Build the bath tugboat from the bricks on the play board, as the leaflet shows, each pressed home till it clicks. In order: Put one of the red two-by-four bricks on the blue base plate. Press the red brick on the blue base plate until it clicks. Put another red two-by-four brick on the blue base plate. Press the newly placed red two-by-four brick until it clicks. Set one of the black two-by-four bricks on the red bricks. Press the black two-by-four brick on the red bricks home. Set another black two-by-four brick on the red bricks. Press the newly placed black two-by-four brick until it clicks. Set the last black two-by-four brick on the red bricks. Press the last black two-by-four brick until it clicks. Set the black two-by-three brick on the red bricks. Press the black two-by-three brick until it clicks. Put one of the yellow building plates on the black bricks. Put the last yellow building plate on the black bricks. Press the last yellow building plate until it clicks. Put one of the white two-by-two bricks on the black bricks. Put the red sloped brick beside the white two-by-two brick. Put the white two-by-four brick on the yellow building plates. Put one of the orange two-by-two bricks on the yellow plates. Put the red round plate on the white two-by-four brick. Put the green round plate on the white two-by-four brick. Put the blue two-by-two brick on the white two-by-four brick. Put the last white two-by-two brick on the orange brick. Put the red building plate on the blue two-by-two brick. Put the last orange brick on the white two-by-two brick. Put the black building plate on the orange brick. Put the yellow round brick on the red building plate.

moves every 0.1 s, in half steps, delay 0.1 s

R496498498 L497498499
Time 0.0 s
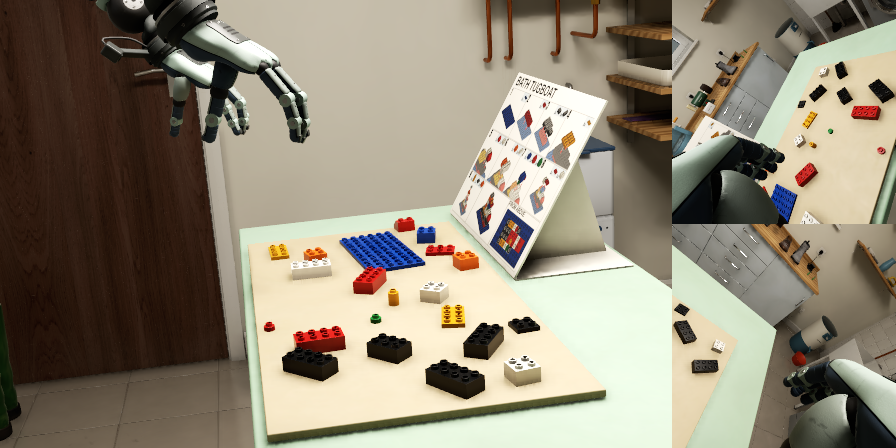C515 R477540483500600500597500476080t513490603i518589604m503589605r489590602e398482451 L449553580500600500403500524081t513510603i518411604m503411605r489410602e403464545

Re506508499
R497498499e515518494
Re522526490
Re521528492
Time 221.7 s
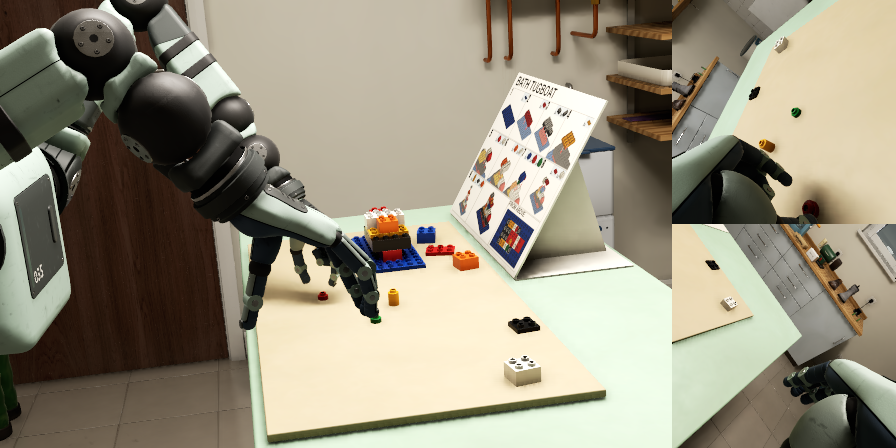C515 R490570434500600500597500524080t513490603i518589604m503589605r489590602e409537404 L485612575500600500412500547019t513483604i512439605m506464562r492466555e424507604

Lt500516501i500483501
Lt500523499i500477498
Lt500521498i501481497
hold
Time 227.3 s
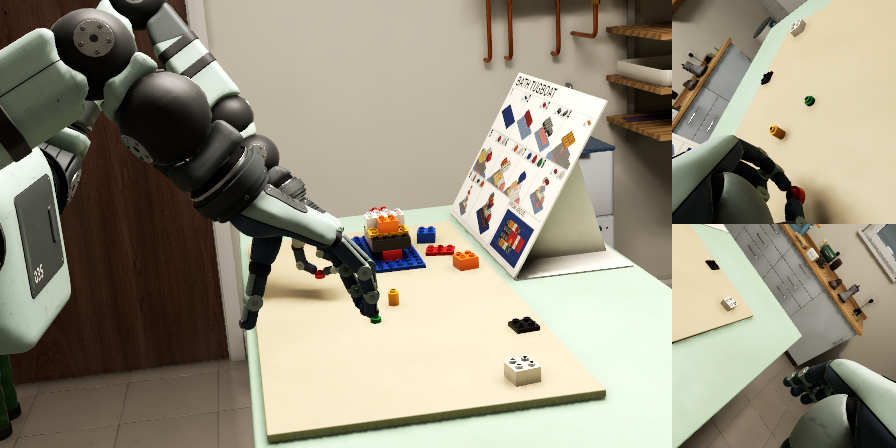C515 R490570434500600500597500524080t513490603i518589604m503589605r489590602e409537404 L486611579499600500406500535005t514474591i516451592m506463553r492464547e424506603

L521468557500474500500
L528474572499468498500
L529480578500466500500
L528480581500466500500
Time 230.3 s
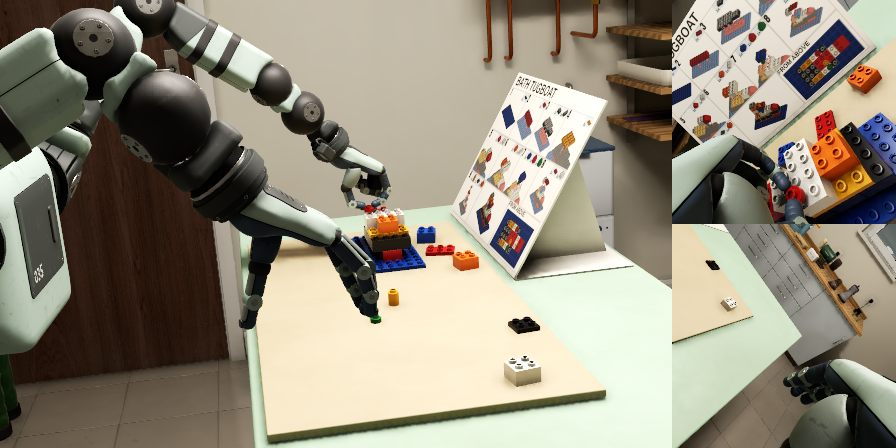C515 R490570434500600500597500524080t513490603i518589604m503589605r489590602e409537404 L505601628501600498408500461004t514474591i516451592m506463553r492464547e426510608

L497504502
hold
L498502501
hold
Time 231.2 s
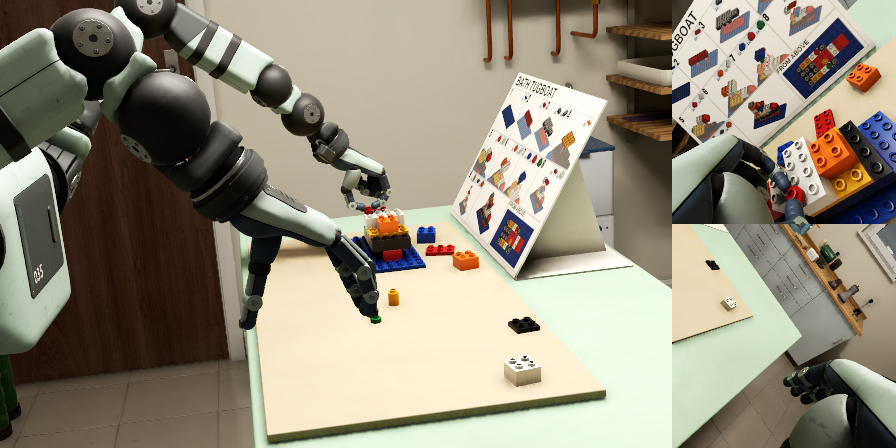C515 R490570434500600500597500524080t513490603i518589604m503589605r489590602e409537404 L505601629501600498408500461004t515474591i516451592m506463553r492464547e426510609

hold
L498504501
L497508502
L496512500
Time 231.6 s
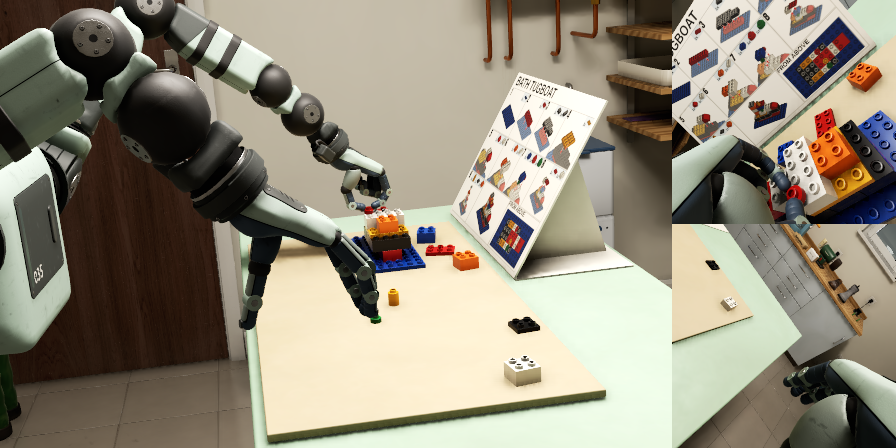C515 R490570434500600500597500524080t513490603i518589604m503589605r489590602e409537404 L505602629501600499408500461005t515474591i516451592m506463553r492464547e426511609

L496514500
hold
hold
L497508499t500496499i500503499
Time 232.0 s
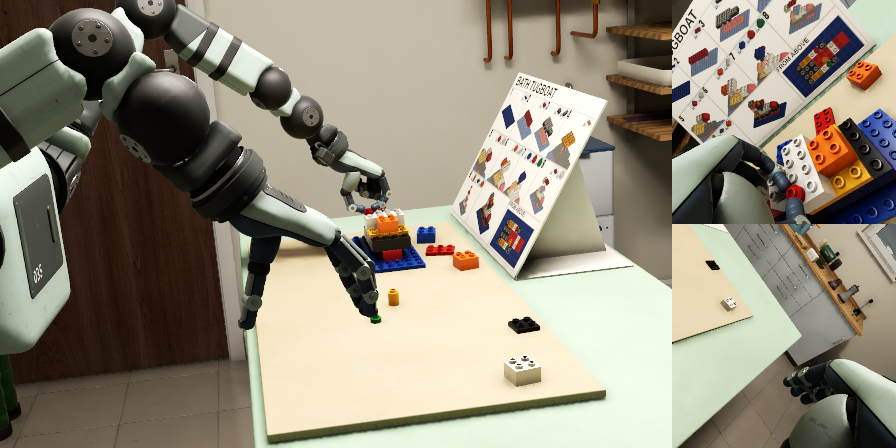C515 R490570434500600500597500524080t513490603i518589604m503589605r489590602e409537404 L505602629501600499408501461005t516474590i516451591m506463553r492464547e426511609

L497502499t500500501i500501500
L497494499t500501500i500499500
L496482498
L496472486500502500500t500502500i500498500
L495472471t499505500i499494500m500501504r500501503
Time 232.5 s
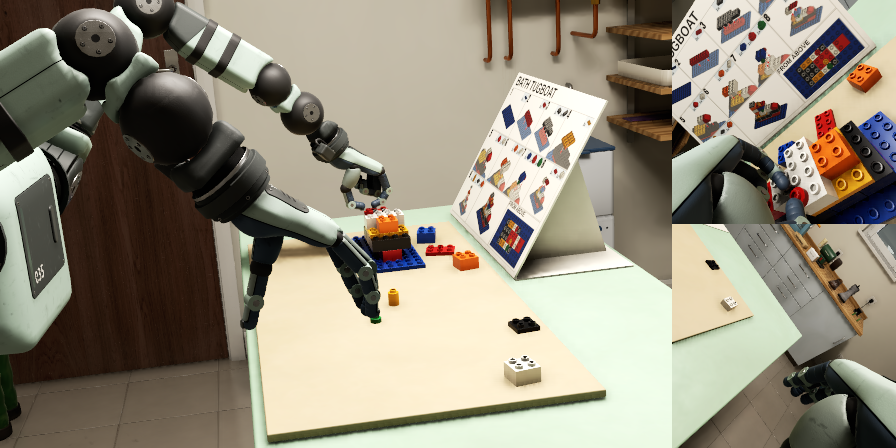C515 R490570434500600500597500524080t513490603i518589604m503589605r489590602e409537404 L505600628501600498408500461006t516475590i515450591m506463553r492464547e425510609

L497484446500504500500t499507500i499491500m500501506r500501504
L500498424502508499500t498509500i498489500m500501506r500501504
L500510405502510499500t499508500i499491500m500500505r500501505
L498518397500510500500t499504500r500501505
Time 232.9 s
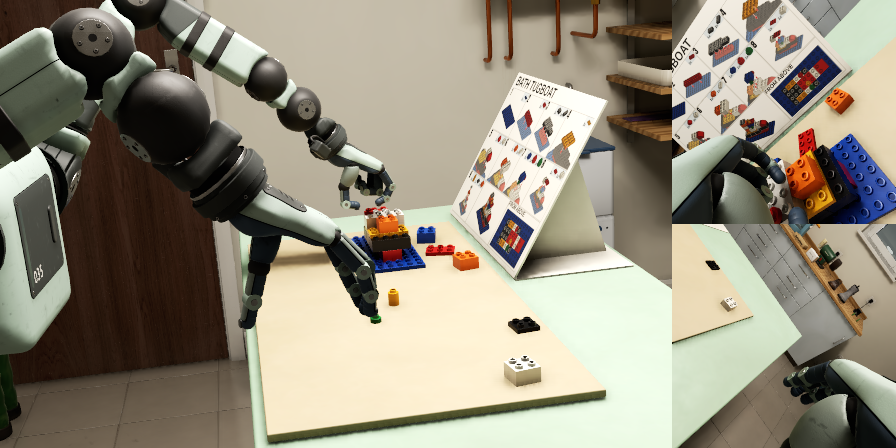C515 R490570434500600500597500524080t513490603i518589604m503589605r489590602e408537404 L505598615501600499406500465018t514483590i514440591m506464559r492465551e424507603

L497520395501510502500m500500502
L497518395500510500500
L498520397500510500500m500500501
L497522400500510500500
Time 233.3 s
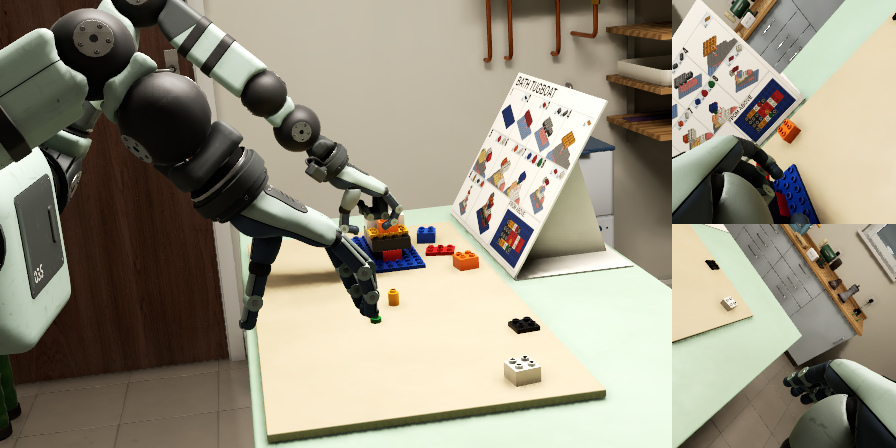C515 R490570434500600500597500524080t513490603i518589604m503589605r489590602e409537404 L505603589500600500404500473022t514485590i514436591m506464562r492466555e430505589

L497520400500512500500
L496518401500512500500
L495520396500510500500
L496522398500510500500
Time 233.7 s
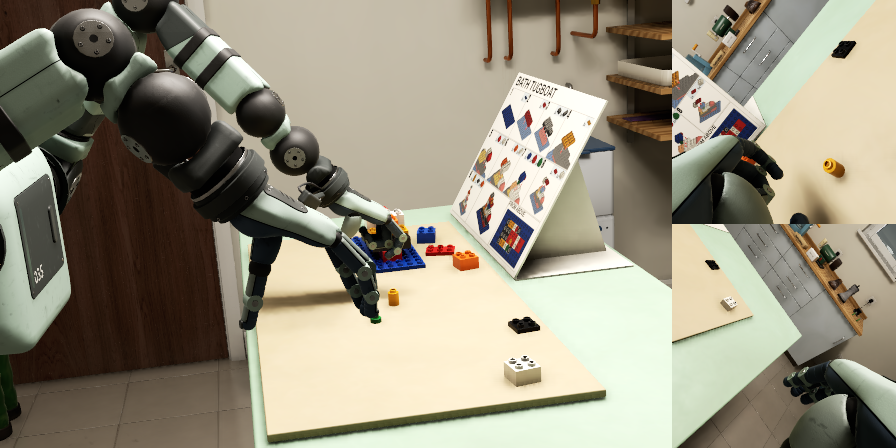C515 R490570434500600500597500524080t513490603i518589604m503589605r489590602e409537404 L505607570500600500402500480023t514485590i514436591m506464562r492466555e433507579

L497526411500510500500
L498530432500508500500
L498530457
L499526478
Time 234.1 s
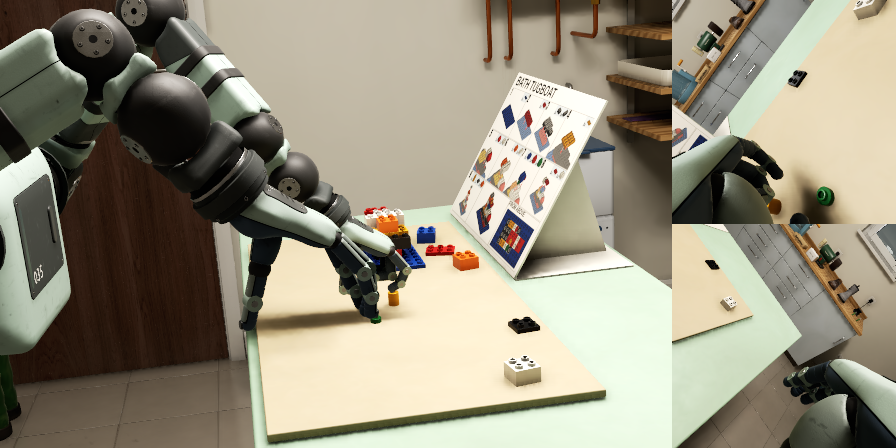C515 R490570434500600500597500524080t513490603i518589604m503589605r489590602e409537404 L505613552500600501401500487023t514485590i514436591m506464562r492466555e436511567

L499514494
hold
hold
L498498501
hold
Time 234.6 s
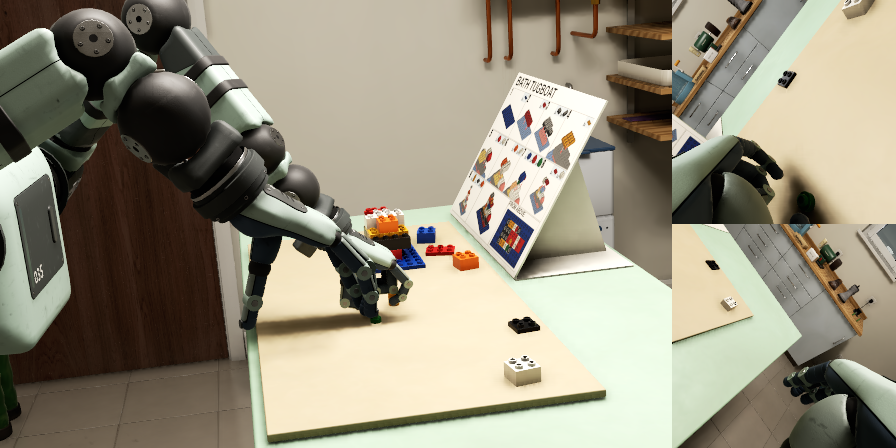C515 R490570434500600500597500524080t513490603i518589604m503589605r489590602e409537404 L505616550500600501401500487023t514485590i514436591m506464562r492466555e438513565

L498504501t500497500i500503500
L497512502t500496500i500505500
L496518505
L496518505t501497500i501505500
L497512502t501497500i501505500
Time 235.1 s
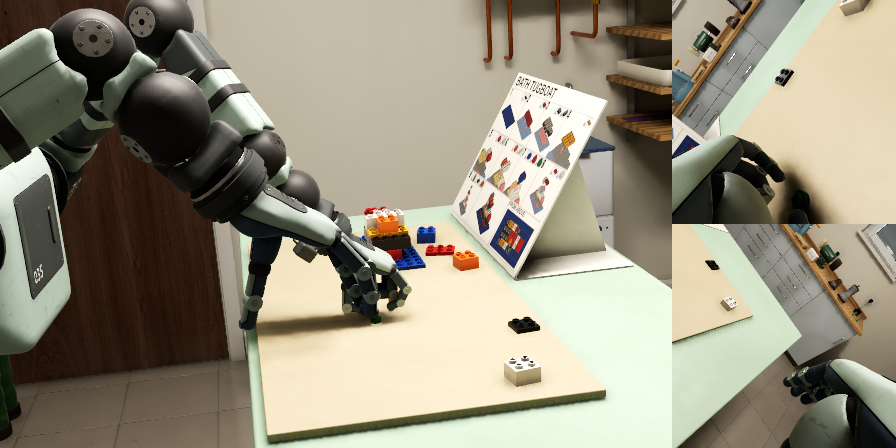C515 R490570434500600500597500524080t513490603i518589604m503589605r489590602e408537404 L505618550500600501401500487017t514482590i514440591m506464562r492466555e440514564

L498504501
Lt500497500i500502500
Lt500497500
Lt500498500
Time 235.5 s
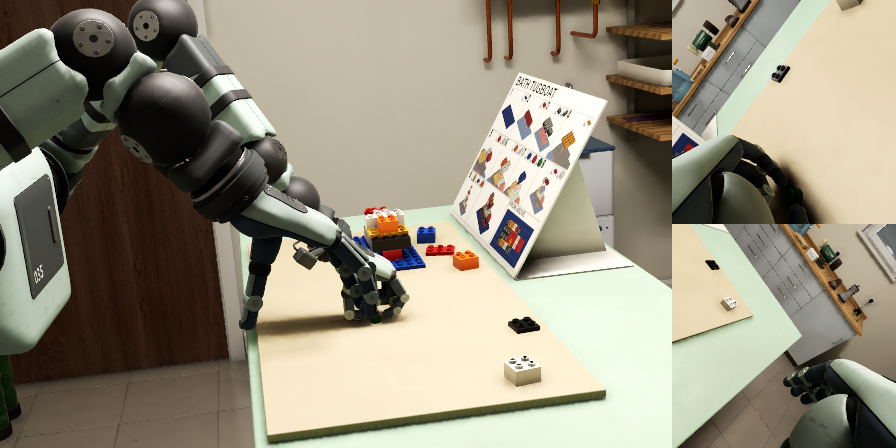C515 R490570434500600500597500524080t513490603i518589604m503589605r489590602e408537404 L505620550500600501401500487012t514479590i515445591m506464562r492466555e441515564

Lt500500499i501503499
Lt500501500i500501500
Lt500497500i500504500
Li500504501
Lt500496500i500504500
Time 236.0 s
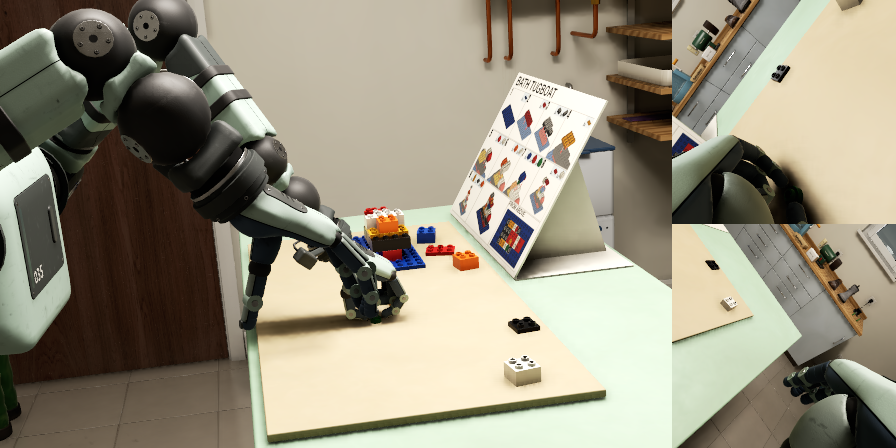C515 R490570434500600500597500524080t513490603i518589604m503589605r489590602e408537404 L505620550500600501401500487006t514475590i515449592m506464562r492466555e441515564

Lt500497500i501505500
Lt500497500i501505500
Lt500501500i500501500
Lt500498498i500503498m500500499r500500499
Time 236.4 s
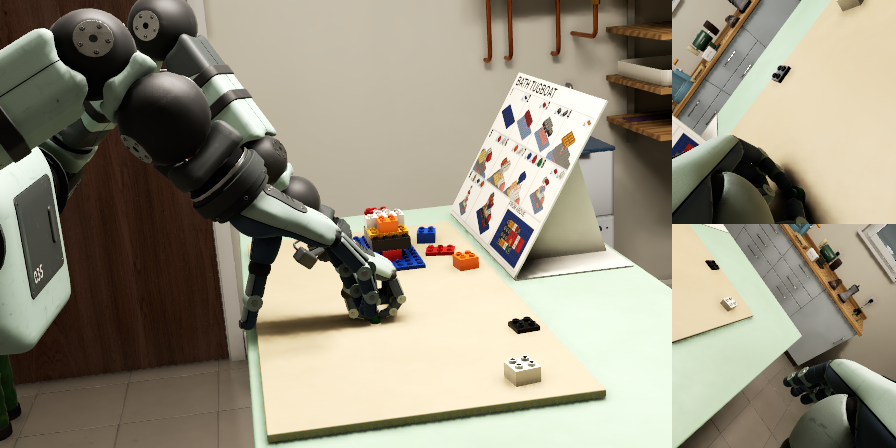C515 R490570434500600500597500524080t513490603i518589604m503589605r489590602e409537404 L505620551500600501401500487004t514474591i515451593m506464562r492466555e440515564

Lt501495497i501505496m500500497r500500497
hold
Lt501493497i501506497m500500497
Lm500500497r500500498
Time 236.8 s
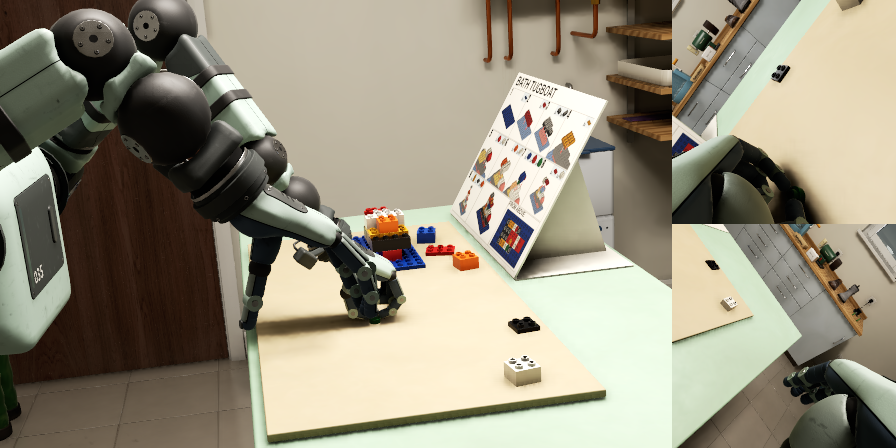C515 R490570434500600500597500524080t513490603i518589604m503589605r489590602e409537404 L505620550500600501401500487004t515474590i515451591m506464559r492466553e441515564

Lr500500498
Lm500500497r500500498
L499496503
L499488503m500500497r500500498
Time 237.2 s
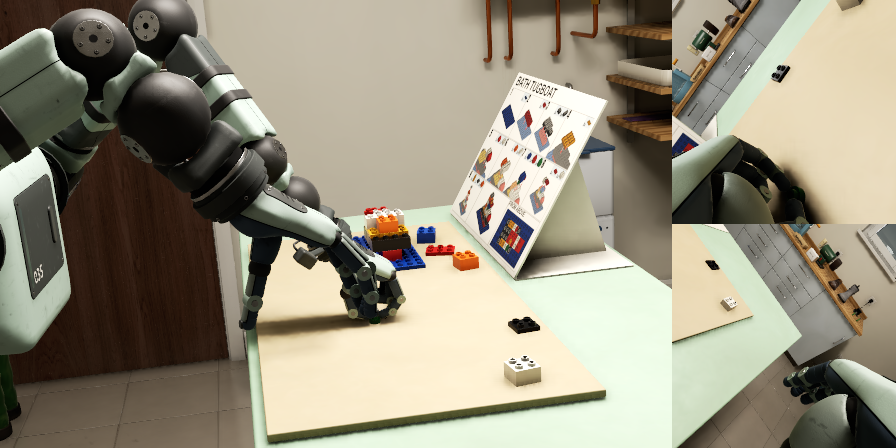C515 R490570434500600500597500524080t513490603i518589604m503589605r489590602e409537404 L505620550500600501401500487004t515474590i515451592m506464556r492466550e441515564

L498476501
L497464499
L498462501m500499499r500499499
L498474501
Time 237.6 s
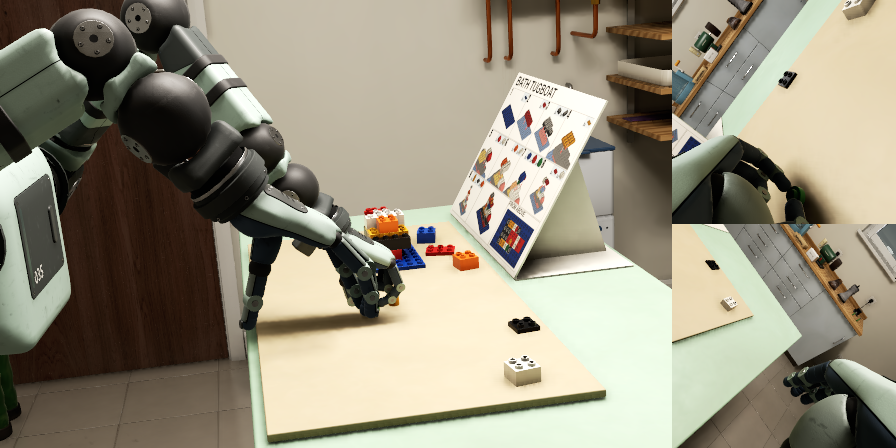C515 R490570434500600500597500524080t513490603i518589604m503589605r489590602e408537404 L505614550500600501401500487004t515474590i515451592m506464554r492466549e438513565

L498490501498502501500
Li501507497m500499499r500499499
hold
L498496504
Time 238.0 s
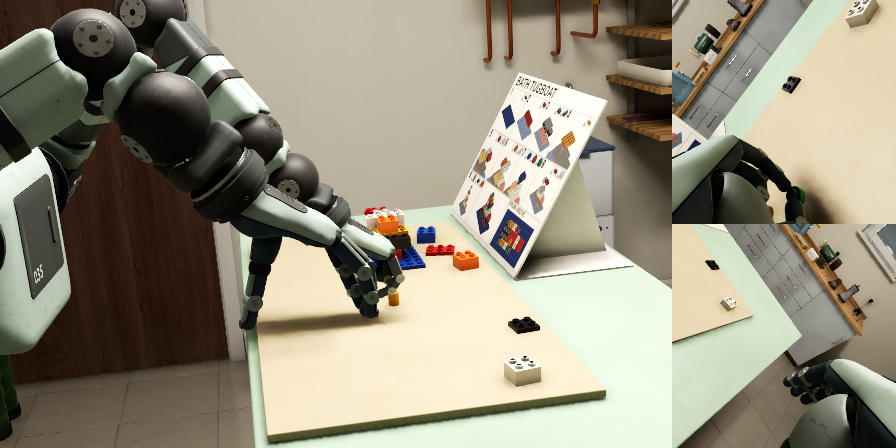C515 R490570434500600500597500524080t513490603i518589604m503589605r489590602e409537404 L505612550499600500401499487005t515474590i515451592m506462553r492465548e436511566

L499484510
L501472522499504498500
L505468548499514498500
L509470576500522500500
